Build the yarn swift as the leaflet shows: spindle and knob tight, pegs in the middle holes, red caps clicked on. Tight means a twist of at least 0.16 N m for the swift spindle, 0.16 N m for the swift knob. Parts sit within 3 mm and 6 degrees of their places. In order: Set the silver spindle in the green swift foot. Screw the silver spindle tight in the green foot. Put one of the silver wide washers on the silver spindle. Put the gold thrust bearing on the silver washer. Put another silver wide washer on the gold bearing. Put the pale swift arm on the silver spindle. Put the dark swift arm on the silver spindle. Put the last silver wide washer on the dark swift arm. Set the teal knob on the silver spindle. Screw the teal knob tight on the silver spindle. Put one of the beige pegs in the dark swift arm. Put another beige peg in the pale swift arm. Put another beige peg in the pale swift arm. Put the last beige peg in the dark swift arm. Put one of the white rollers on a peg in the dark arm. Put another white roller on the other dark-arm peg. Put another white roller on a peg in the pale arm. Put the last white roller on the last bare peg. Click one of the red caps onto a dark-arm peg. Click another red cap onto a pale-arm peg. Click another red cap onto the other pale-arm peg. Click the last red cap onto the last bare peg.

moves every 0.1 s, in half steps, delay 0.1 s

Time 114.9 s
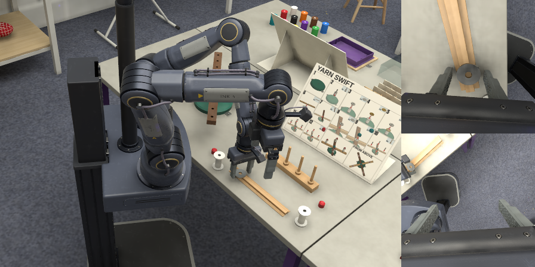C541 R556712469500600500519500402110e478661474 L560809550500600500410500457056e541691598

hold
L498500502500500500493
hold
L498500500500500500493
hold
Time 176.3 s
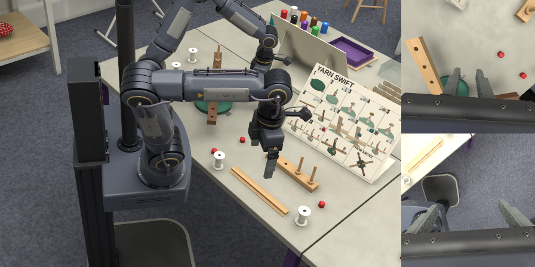C541 R556712470500600500519500402110e478661474 L578768624500600500463500407028e510667629

L548514396
L550514398
L552510401
L550510400
L548510396
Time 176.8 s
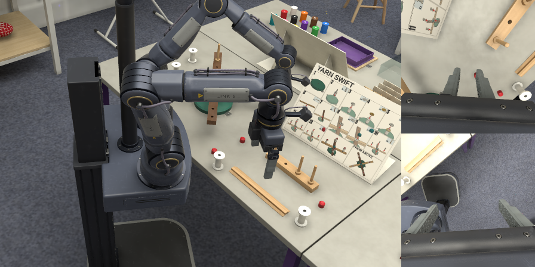C541 R556712469500600500519500402110e478661474 L591771597500600500463500407028e524673616

L547510394
L544508396
L547506394
L549506390
L550514396
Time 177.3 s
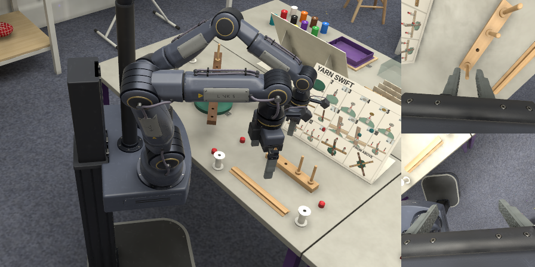C541 R556712469500600500519500402110e478661474 L605774567500600500463500407028e538687596

L547524408
L532530443
L514530475
L502520496
hold
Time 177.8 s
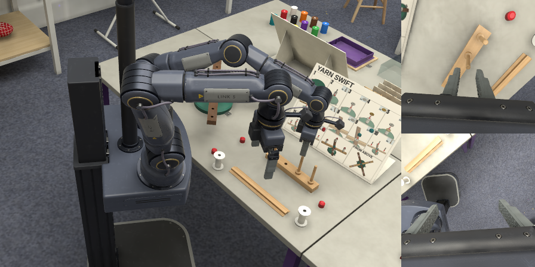C541 R556712469500600500519500402110e478661474 L612781553500600500463500407028e544701585

hold
hold
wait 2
L497498506
hold
hold
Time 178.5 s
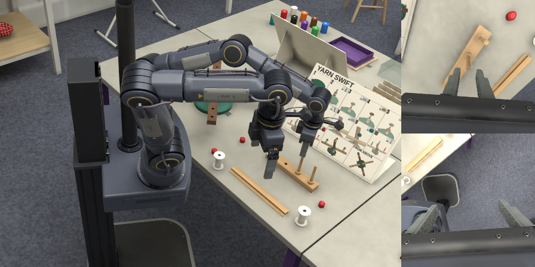C541 R556712469500600500519500402110e478661474 L612781554500600500463500407028e544700586

hold
L498520500
L498542500
L500558500
L502560498
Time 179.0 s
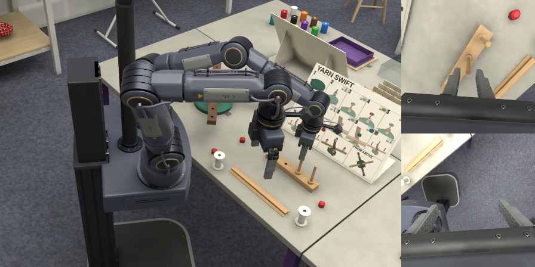C541 R556712469500600500519500402110e478661474 L612788553500600500463500407028e546704585

L500560498
L498556500
L498542502
L498528502
L498514502
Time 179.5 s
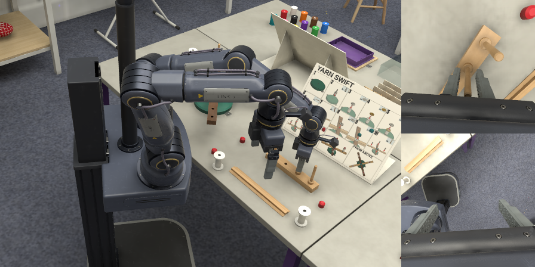C541 R556712469500600500519500402110e478661474 L613800553500600500463500407028e548710584

hold
hold
L498498502500500500472
hold
hold
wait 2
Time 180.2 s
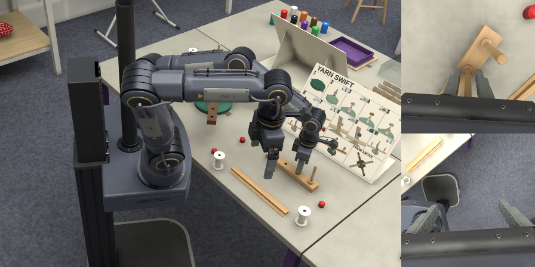C541 R556712469500600500519500402110e478661474 L613802553500600500463500407012e548711584

hold
hold
hold
L498482500
L498466502
L495454510
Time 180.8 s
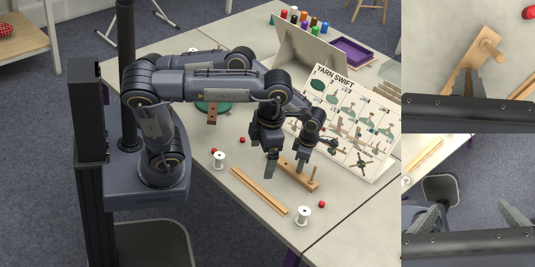C541 R556712469500600500519500402110e478661474 L613799553500600500463500407009e548709584

L490454525
L480456556
L471460588
L465466607
L463470609
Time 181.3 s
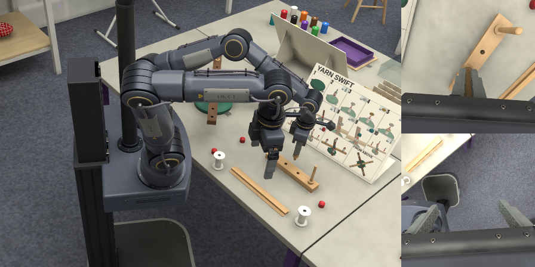C541 R556712469500600500519500402110e478661474 L608789569500600500463500407009e543695596

L461474609
L463474609
L463474611
L465476607
L461476611
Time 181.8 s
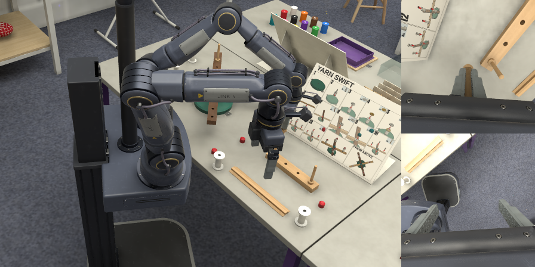C541 R556712469500600500519500402110e478661474 L600783594500600500463500407009e536684610

L459476611
L459476615
L461474615
L463474615
L463472611
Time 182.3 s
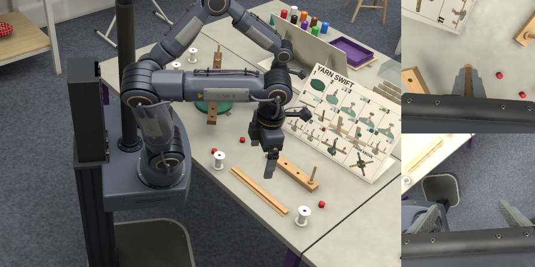C541 R556712469500600500519500402110e478661474 L590776626500600500463500407009e523676628

L463476607
L463478607
L466480605
L471484592
L482502561
